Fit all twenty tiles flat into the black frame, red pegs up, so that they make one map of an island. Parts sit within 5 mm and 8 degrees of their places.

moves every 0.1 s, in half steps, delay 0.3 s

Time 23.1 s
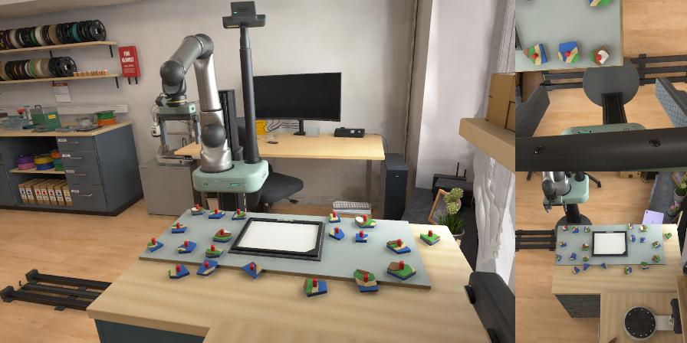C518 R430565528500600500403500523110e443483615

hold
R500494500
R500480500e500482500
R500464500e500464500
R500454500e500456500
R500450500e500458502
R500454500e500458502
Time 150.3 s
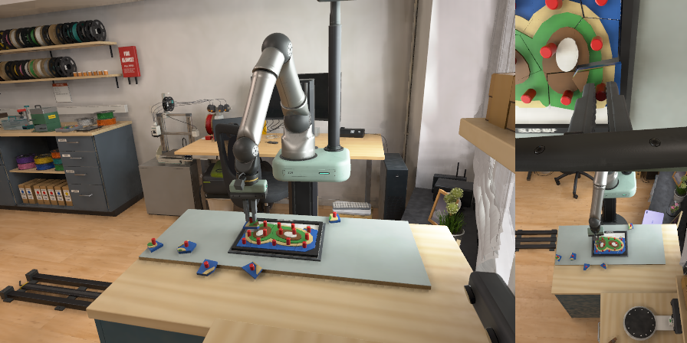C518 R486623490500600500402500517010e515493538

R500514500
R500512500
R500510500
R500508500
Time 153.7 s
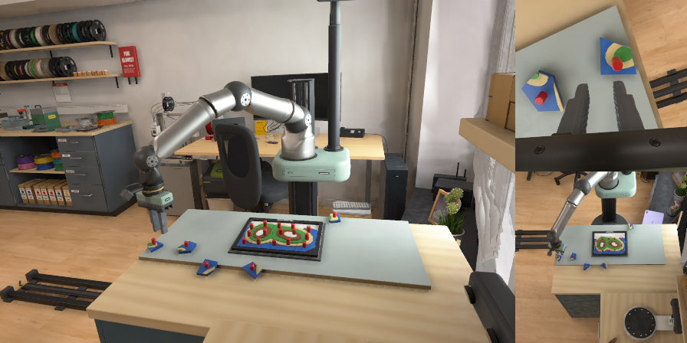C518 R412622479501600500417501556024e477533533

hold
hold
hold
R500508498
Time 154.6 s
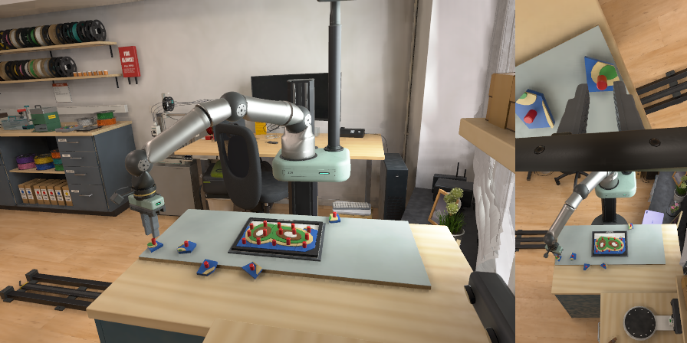C518 R410626478500600500418500557024e475537532

R500510500
R500506500
hold
R500500500500500500476
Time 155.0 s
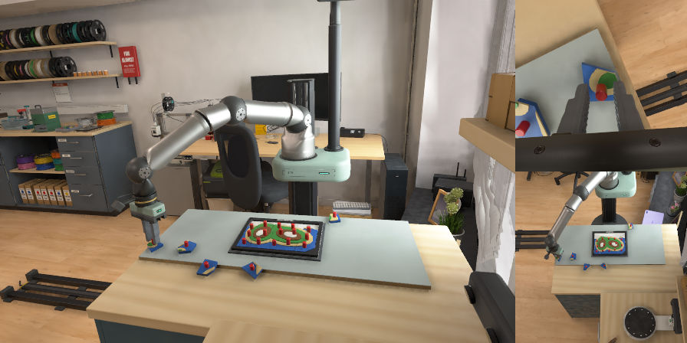C518 R409630478500600500418500557024e475540532

hold
hold
hold
hold
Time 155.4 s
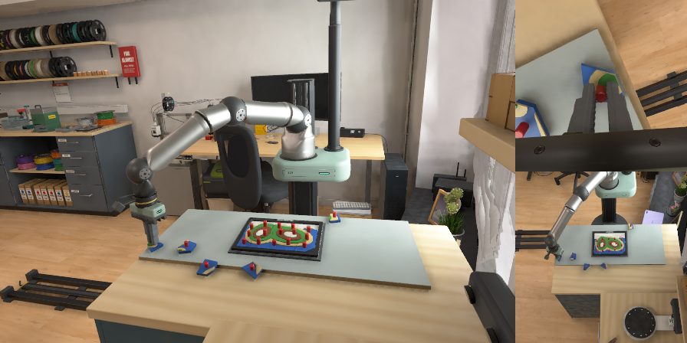C518 R409631478500600500418500557010e475540532

hold
R500486500
R502472500
R506456502
R516448503
R538452505500496500500
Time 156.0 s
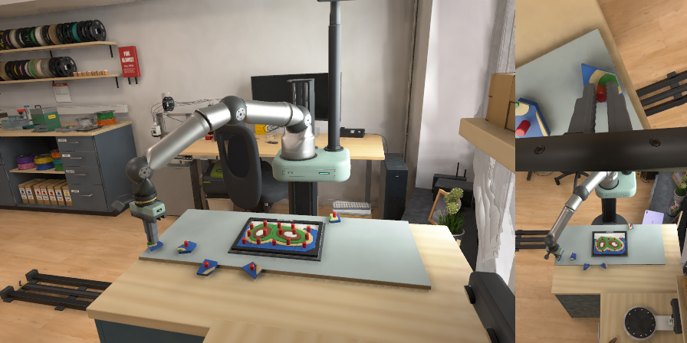C518 R410628478500600500418500557010e475538532

R562464505500494500500
R590480507500492500500
R610494510502490500500e570418497
R619498513502490500500e572426499
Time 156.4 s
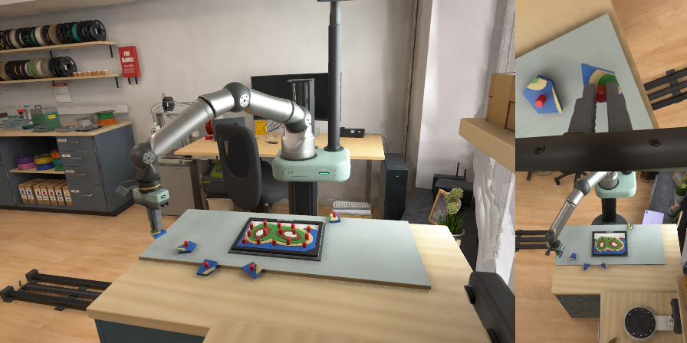C518 R417618479500600500417500555010e481524533

R621498513500490498500e570432505
R625500514500488498500e567438509
R625500514502488498500
R623500511502490500500
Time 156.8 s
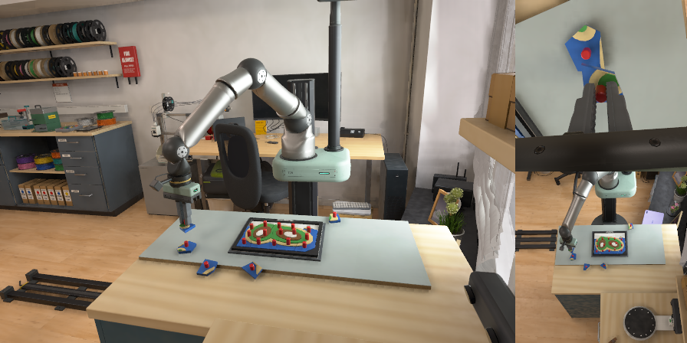C518 R443617482500600499413500549010e497507534

R623500511500490500500
R625500514500490498500
R625500514500488498500
R623498511502488500500
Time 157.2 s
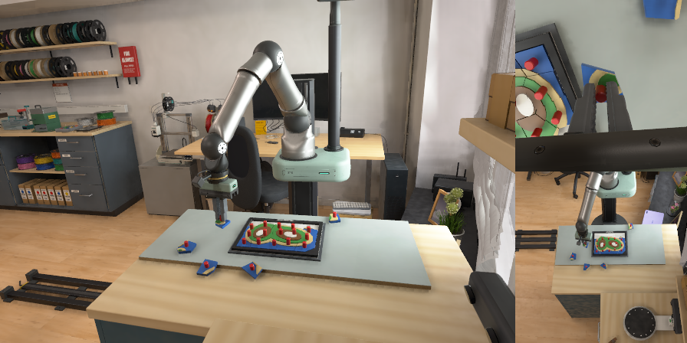C518 R470617485499600500409500541010e511496536

R623498511502490500500
R623500513500490498500
R623502513500490498500
R621506513500490500500
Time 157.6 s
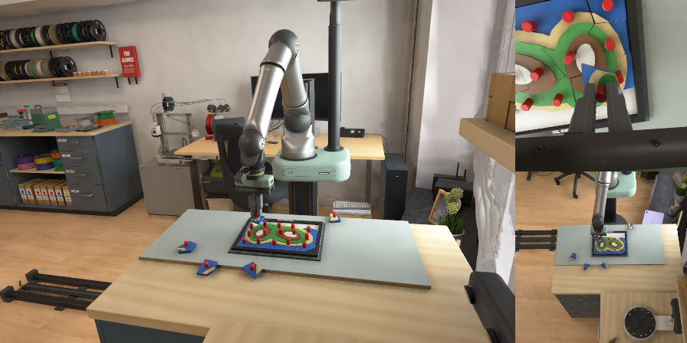C518 R498617488500600500406500533010e525489540

R616512511500490500500
R596520509500490500500
R572526507
R546524505500496498500
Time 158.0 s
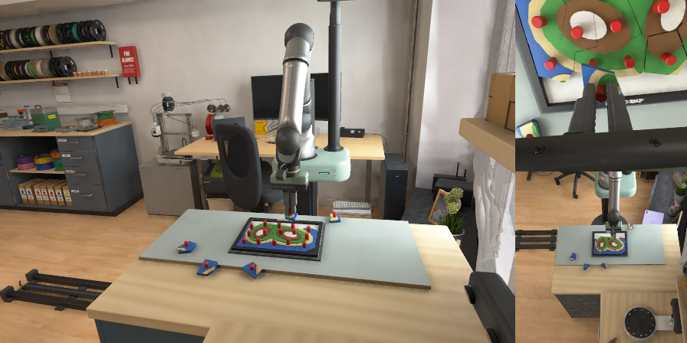C518 R524618491500600500403500526010e537486542

R524516502
R508508501
hold
hold
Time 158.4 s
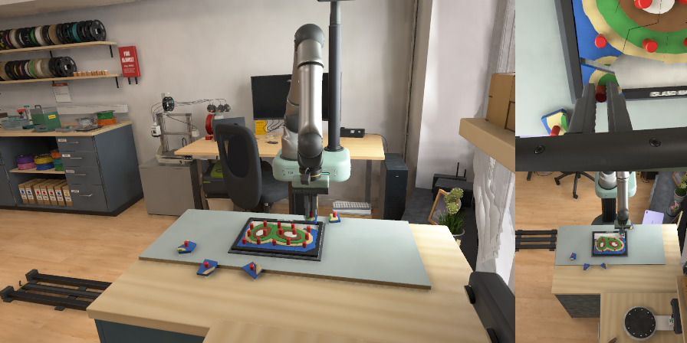C518 R535623492500600500403500523010e542488540

hold
R500502500
R500506502
R500512502
R500514500
R500516500
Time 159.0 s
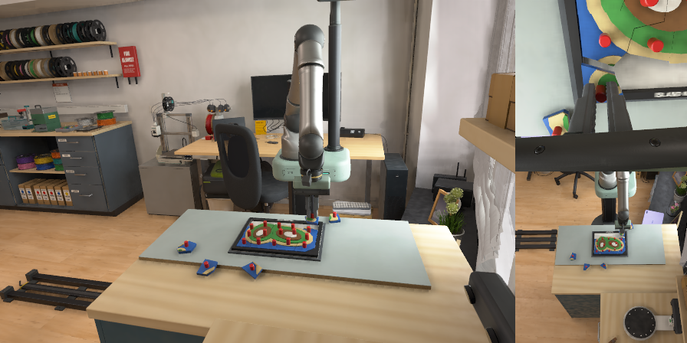C518 R536624492501600500403501523010e542488540

R500516500
R500514500
R502508500
R504504500
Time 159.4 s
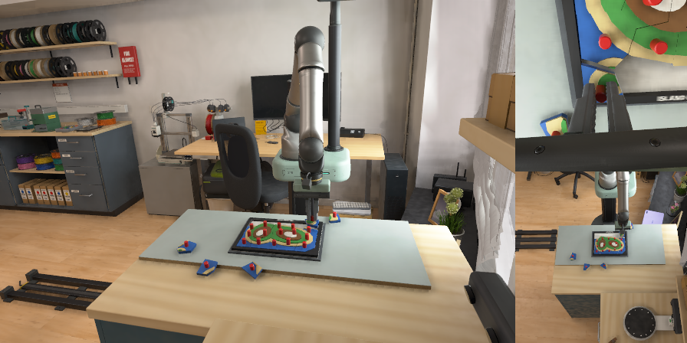C518 R536627493501600500403501523010e542490537

hold
R500502500502500500500
hold
hold
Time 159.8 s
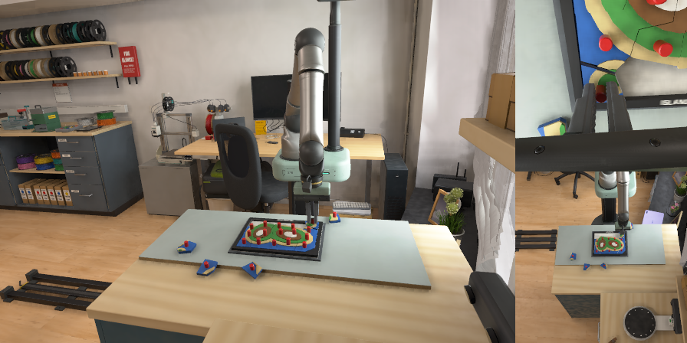C518 R536629492500600500403500523010e542491536

hold
R500500502500500500514
hold
hold
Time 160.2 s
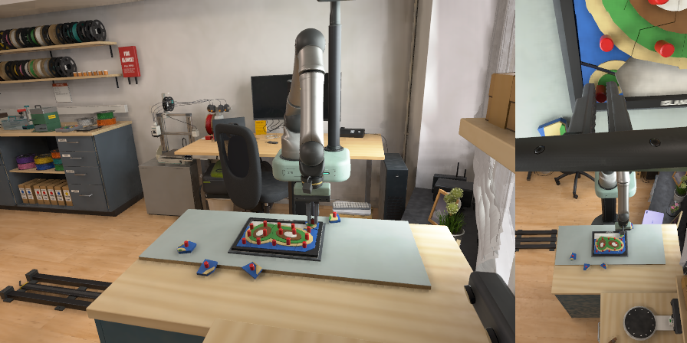C518 R536629492500600501403500523010e542492536

hold
R500496498
R500488498
R500480500
R500474502
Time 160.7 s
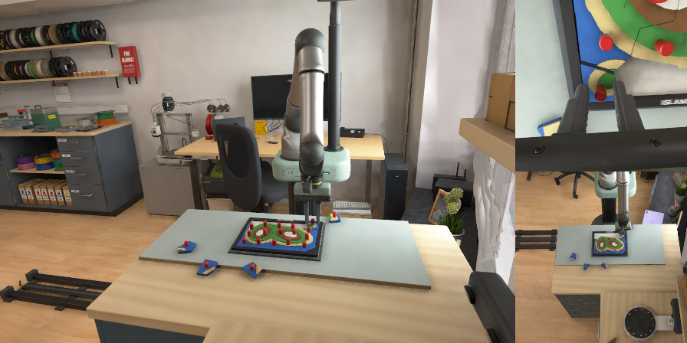C518 R536629493500600501403500523024e542491536

R490474499500502500500
R470478494500508500500
R445486490500516500500
R417494484500522500500
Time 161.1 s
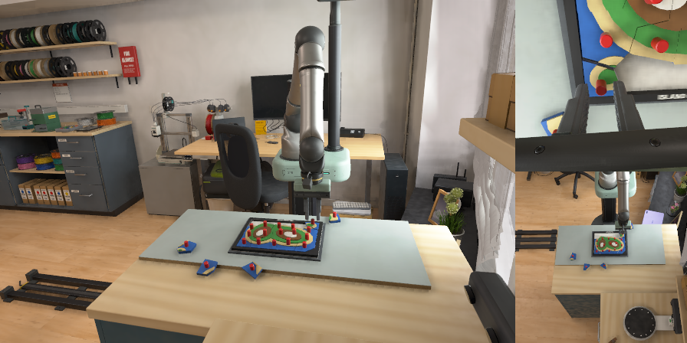C518 R536624493500600501403500523024e542488540

R393500480500528500500
R375502476500534500500
R367500476500536500500
R365500476500536502500
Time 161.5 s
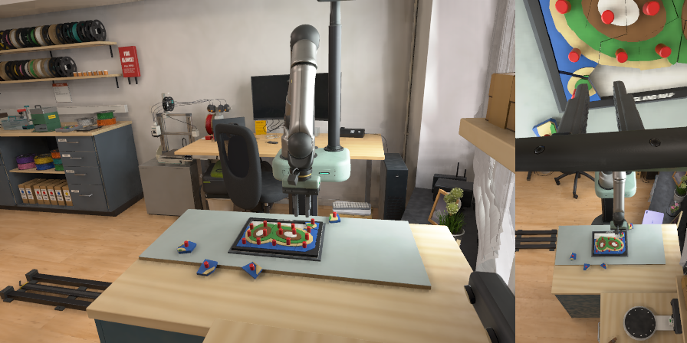C518 R521622490501600501407500536024e534489539

R363500476500536502500e448536474
R364500474500538500500e446540474
R364500474498538500500e442546475
R365500476498536502500e440550477
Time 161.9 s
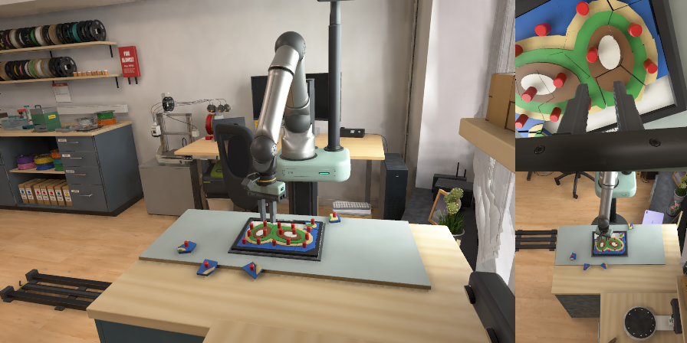C518 R492622484500600501420500560024e522496533

R367502476500536502500
R371504476500536500500
R385506479498530500500
R407506483498524502500
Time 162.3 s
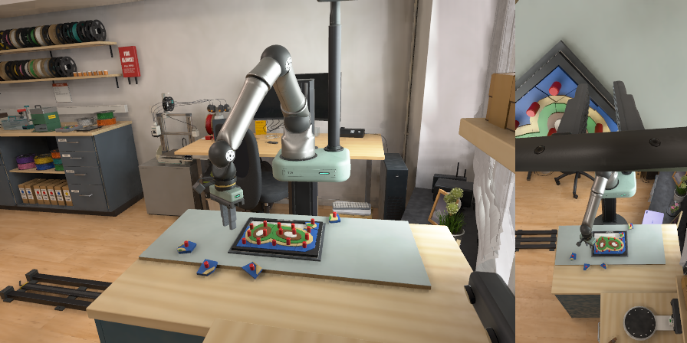C518 R462622478500600500440500580024e508507528

R437506487500518502500
R465504491500510500500
R484502497
hold
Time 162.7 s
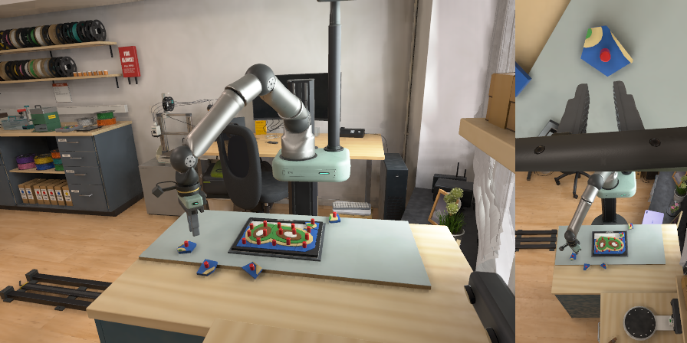C518 R439623474500600500458500591024e497520525

hold
R500500500
hold
R498506500
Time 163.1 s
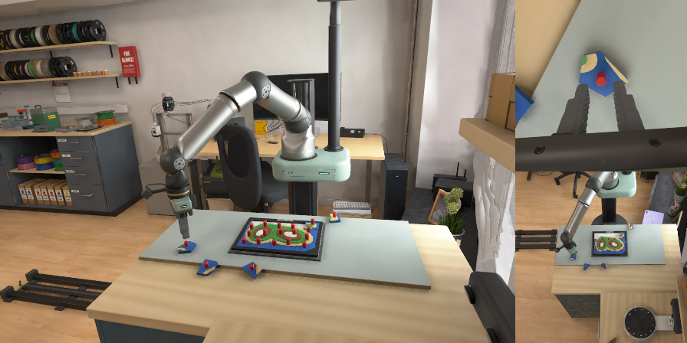C518 R436623473501600500461500592024e496521525

R498514500
R500522500
R500528500
R500530500
R500524500
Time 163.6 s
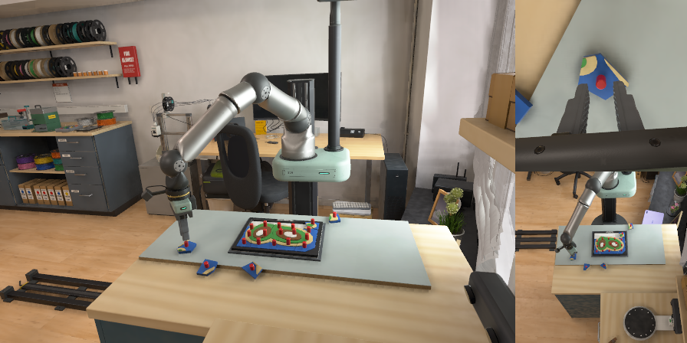C518 R436626473500600500461500592024e495523524

R500514500
R500508500
hold
hold
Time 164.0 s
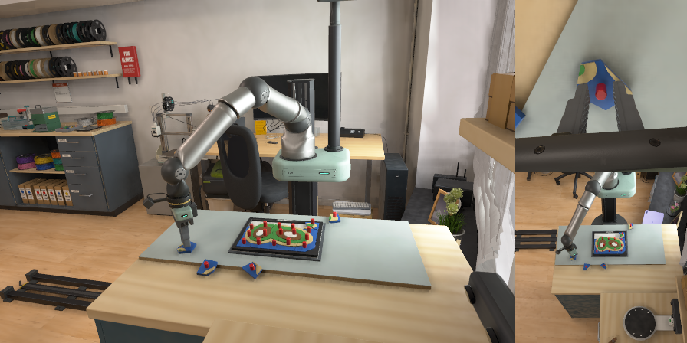C518 R436631473500600500461500592024e494526524

R500500500500502500476
hold
hold
hold
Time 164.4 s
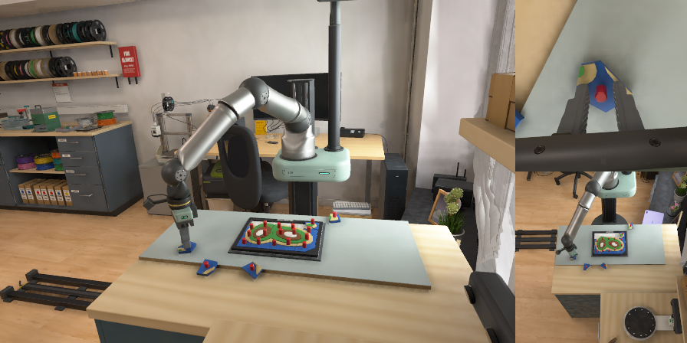C518 R436632473500600500461500592019e494526523

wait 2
R500488500
R502472500
R508456503500496500500
R516448503500492500500
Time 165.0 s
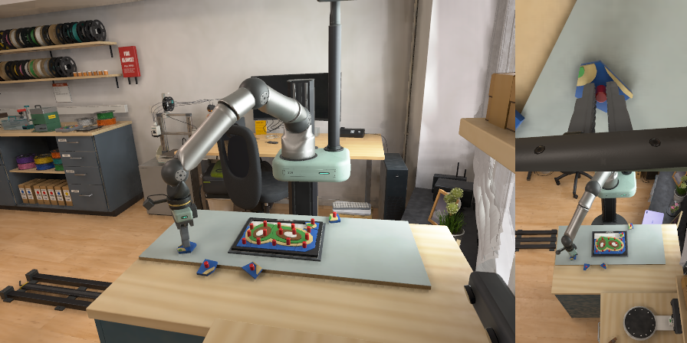C518 R436631473500600500462500592010e494525524

R535452509500482500500
R559464515500470500500
R585480519500456500500
R602494524502446500500
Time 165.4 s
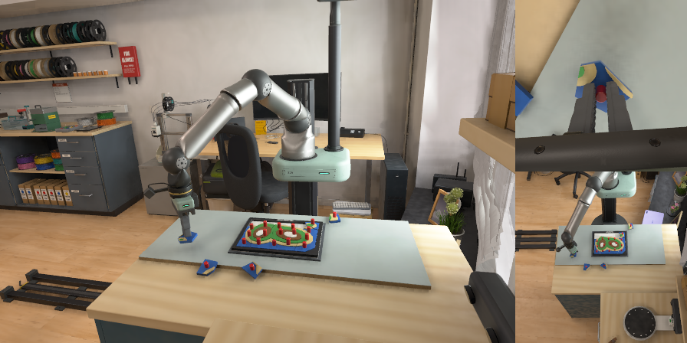C518 R440621474500600500455500589010e498516526

R614500525502442500500
R620500527500440500500
R620498529500440500500
R620498529502440498500
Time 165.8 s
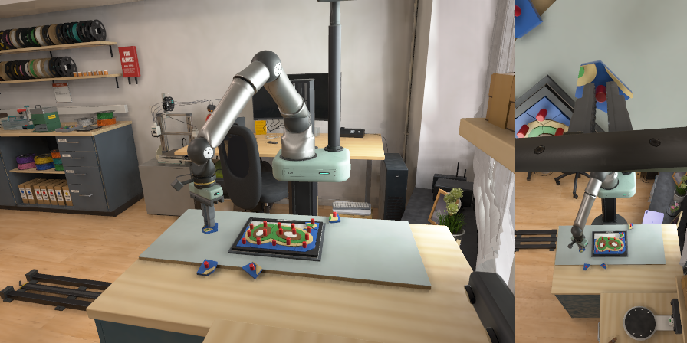C518 R461618479500600500425500566010e508503531

R618500527502440498500
R616500527500440500500
R618500527500440500500
R618500527500440500500
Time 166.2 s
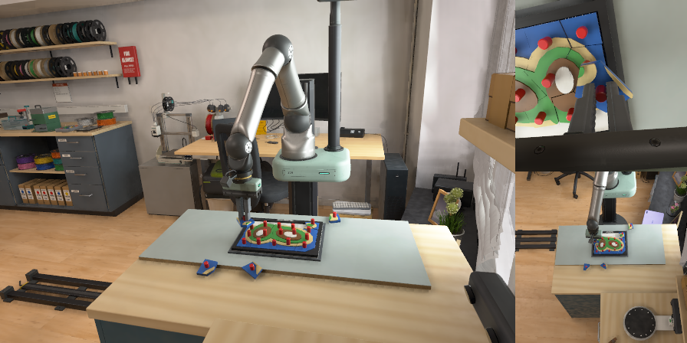C518 R488618486500600500403500525010e518492538

R608506524502446500500
R595514521502454500500
R569522515500464498500
R545524511500476498500
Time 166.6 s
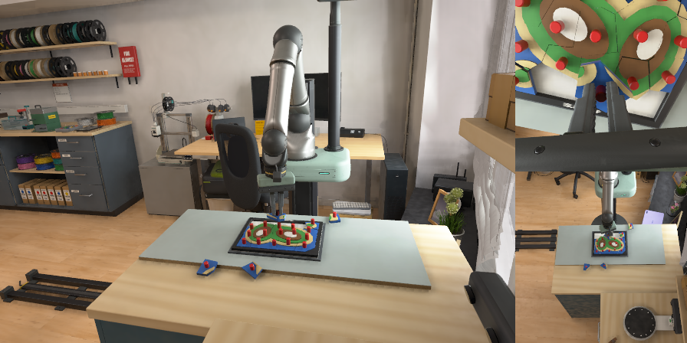C518 R513619492499600500402499481010e527487543

R524522506
R508518501500498500500
hold
R498502500
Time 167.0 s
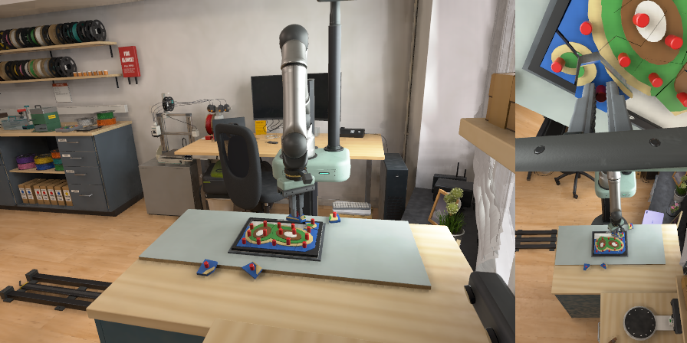C518 R524624494500600501407500462010e530488541

hold
hold
R500504500
R500506500
R500510500
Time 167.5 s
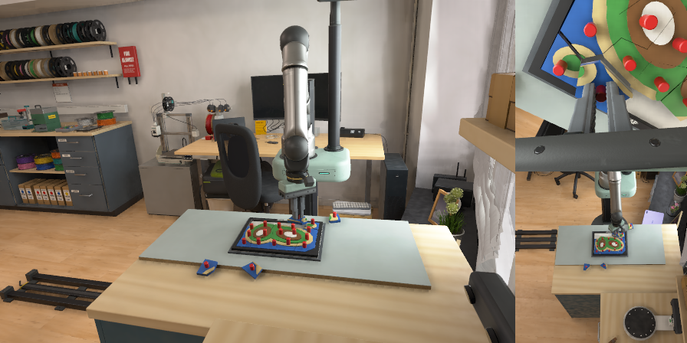C518 R524625494500600500407500462010e530488540

R498514500
R498518500
R500518500
R502512500
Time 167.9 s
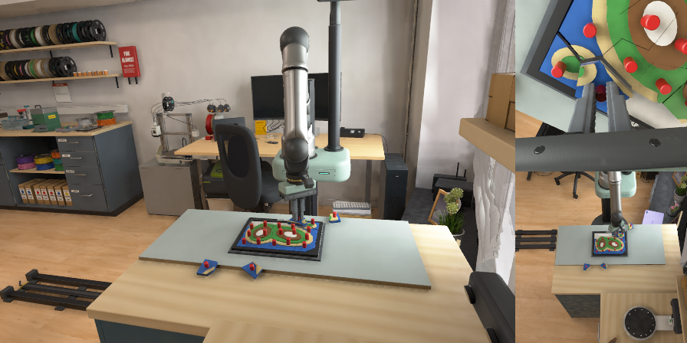C518 R524627494500600500407500462010e530490539

R502508500
hold
R500504500
hold
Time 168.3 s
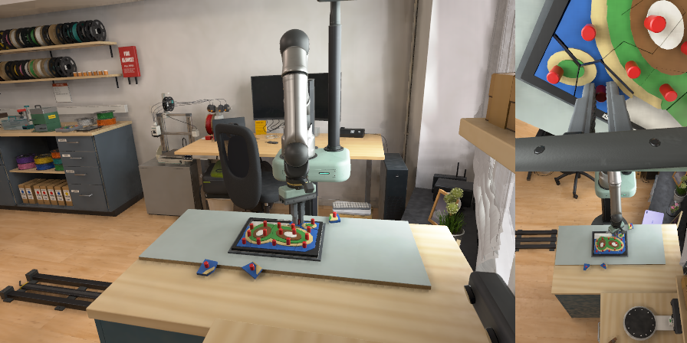C518 R524630494500600500407500462010e530492537

hold
R500502500500500500514
hold
hold
hold
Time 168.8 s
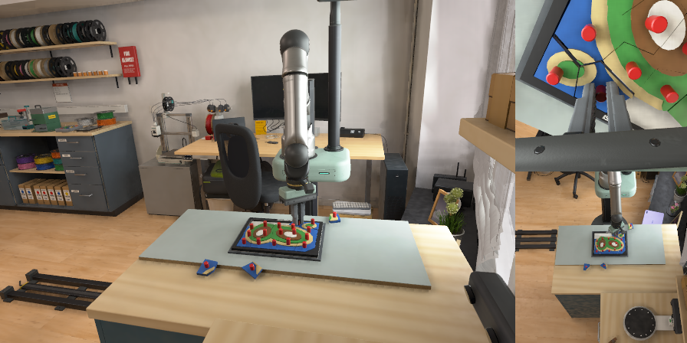C518 R524630494500600500407500462022e530492536

R500494500
R500486500
R498474498
R495464492
R486462479500502498500e499488514
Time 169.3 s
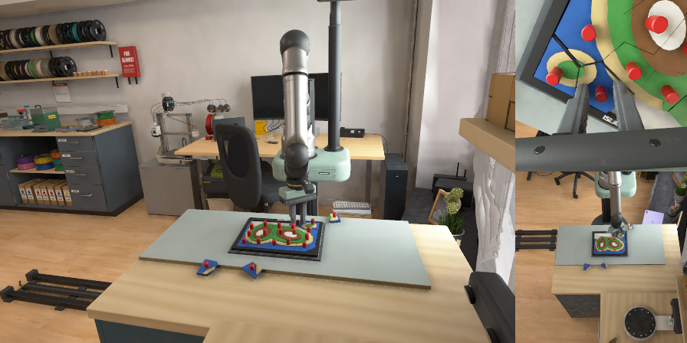C518 R524630494500600500407500462024e530491537

R473470462502502496500
R458482441504504494500
R446492422507506492500
R437498411507506492500
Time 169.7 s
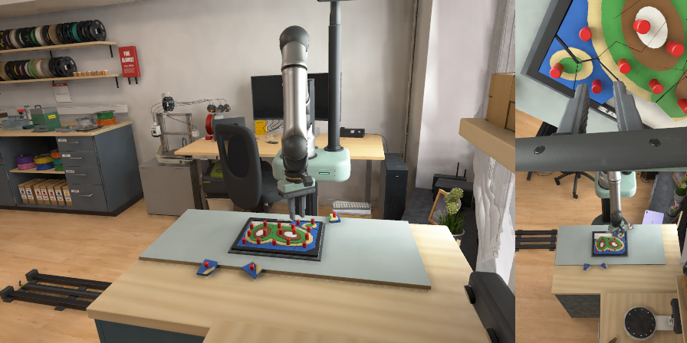C518 R522622491501600500407501463024e529489540

R433502405507504492500
R433502403507504490500
R431502402505506490500
R431502404505506492500
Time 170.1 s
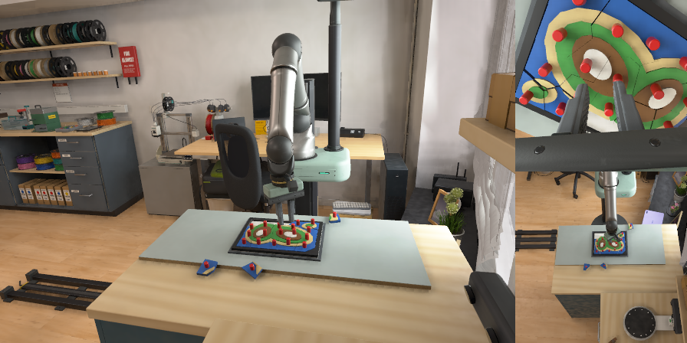C518 R510620473506600505406508467024e520499530

R433504405505506492500
R442508415503506492500
R453512432502504494500
R468510451500504496500
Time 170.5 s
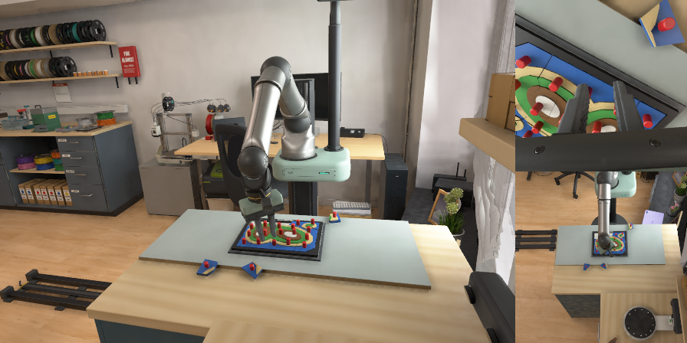C518 R495621452513599510406516471024e510520519

R482510473500502498500
R491504487
hold
hold
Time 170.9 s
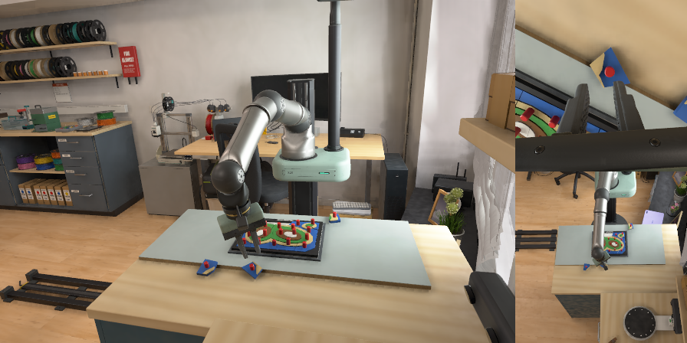C518 R486623439518598512406521475024e505540513

hold
hold
hold
R502510500504506504500
